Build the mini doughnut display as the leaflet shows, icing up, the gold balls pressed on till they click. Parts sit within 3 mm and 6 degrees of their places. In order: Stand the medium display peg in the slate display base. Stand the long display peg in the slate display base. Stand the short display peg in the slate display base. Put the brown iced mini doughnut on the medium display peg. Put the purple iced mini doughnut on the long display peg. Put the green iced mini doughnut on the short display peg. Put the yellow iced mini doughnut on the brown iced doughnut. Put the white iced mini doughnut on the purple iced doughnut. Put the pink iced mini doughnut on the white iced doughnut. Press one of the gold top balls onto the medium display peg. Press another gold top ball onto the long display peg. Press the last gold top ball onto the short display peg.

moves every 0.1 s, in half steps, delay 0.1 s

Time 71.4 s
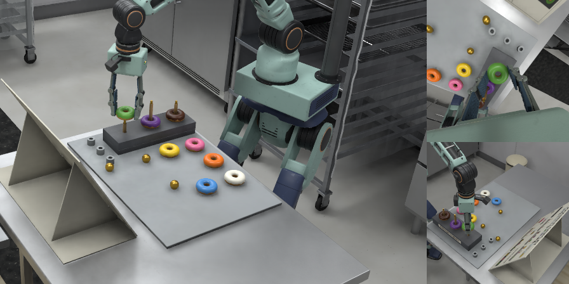C531 R464744682500600500402500518053e532639726

R500504500
R500500500
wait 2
R500502500
R502506501
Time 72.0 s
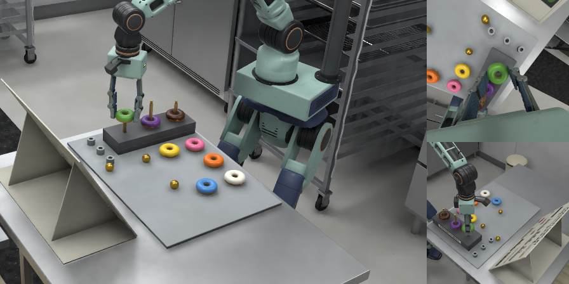C531 R464745682500600500402500518053e532640726

R502510501
R500516500
R500520500e498506489
R502524501
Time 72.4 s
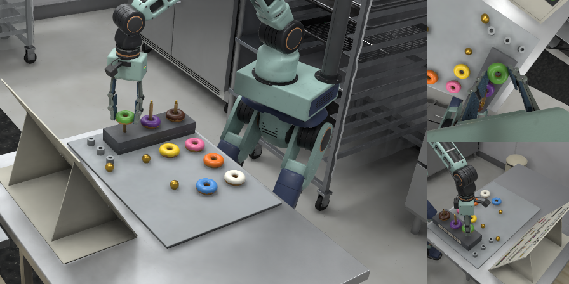C531 R464747682500600500402500518053e531640726

R502526501
R500526500
R500520500
R500516500
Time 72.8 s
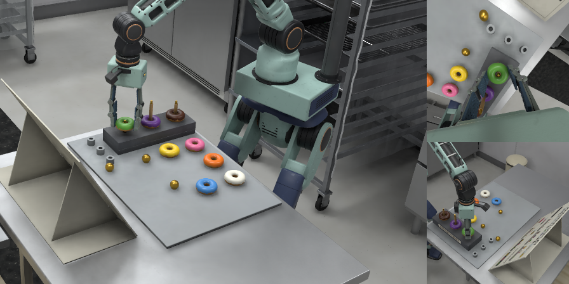C531 R464753683500600500402500518053e530642724

R500512500
R500508500
R500504500
hold
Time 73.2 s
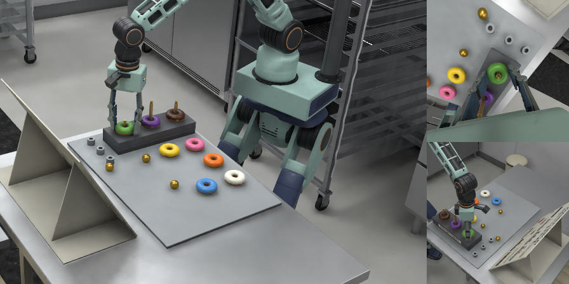C531 R464755683500600500402500518053e530643723

hold
hold
hold
R500500500500500500517
hold
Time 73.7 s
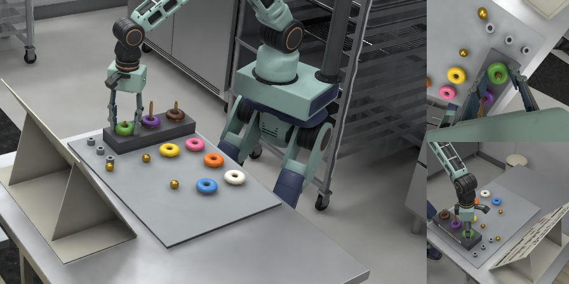C531 R464756683500600500402500518053e529643723

hold
hold
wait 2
R500494500
R500486500
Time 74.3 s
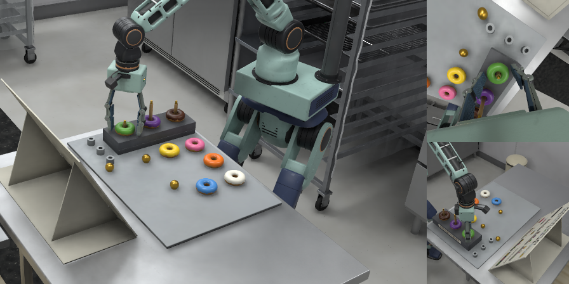C531 R464756683500600500402500518070e529643723

R499476502
R499468502
R500456500
R506446499
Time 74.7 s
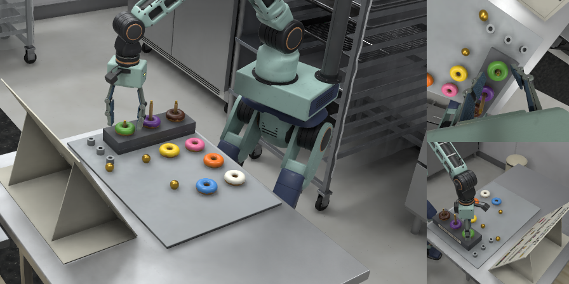C531 R464751683500600500402500518070e531641724

R516442494
R531448490
R556472483
R579498478
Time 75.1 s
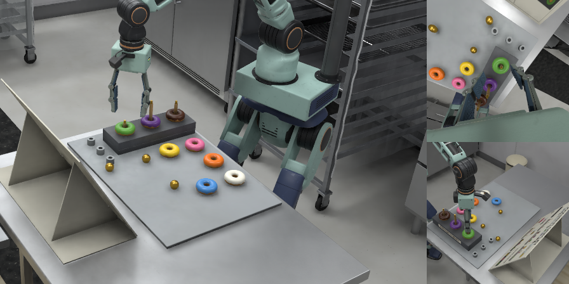C531 R467739682500600500402500518070e536637727

R592510474
R593514475
R582528477
R565548480
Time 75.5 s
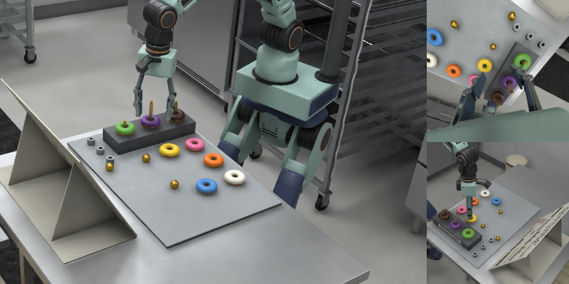C531 R486740677499600500402499518070e546631729

R542566488
R520572497
R507566500
R502556501
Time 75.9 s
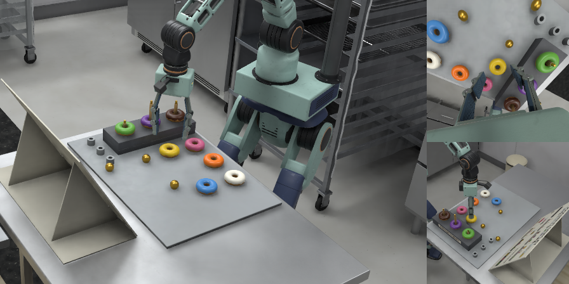C531 R496755674500600500402500518070e546634724

R500546500
R499536502
R499526502
R500516500
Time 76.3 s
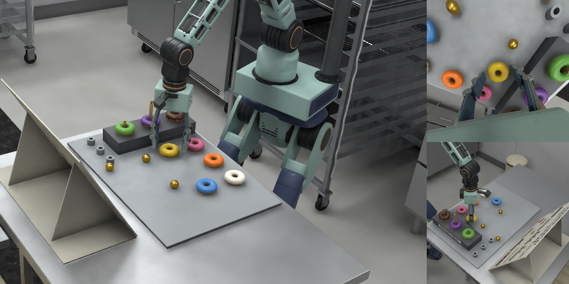C531 R496764674500600500402500518070e543636721

hold
R500502500
hold
hold
hold
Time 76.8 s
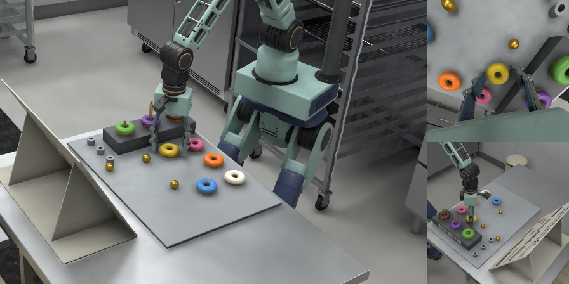C531 R496766674500600500402500518070e543637720

R500500500500500500483
hold
hold
hold
hold
